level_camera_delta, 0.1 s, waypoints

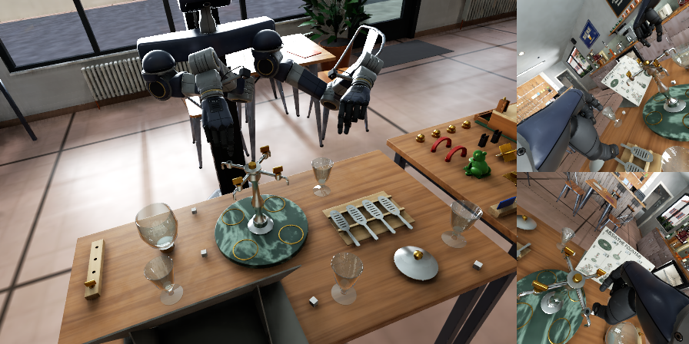R -127 456 717, 2 100 -8, 24 -9 -97, 13, tips 15 27 124, 15 67 126, 6 44 74, -10 40 66, -21 39 60. L 205 484 807, -23 86 -45, 40 50 77, 48, tips 15 -4 124, 15 -89 125, 6 -43 74, -10 -40 66, -21 -39 59. Base. Camera 765, -6 61 79, 99 10 0

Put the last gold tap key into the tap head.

R409509457500502500499t500500500i500500500m500500500r500500500l500500500 L500500500500500500499t500500500i499499500m500500500r500500499l500500499
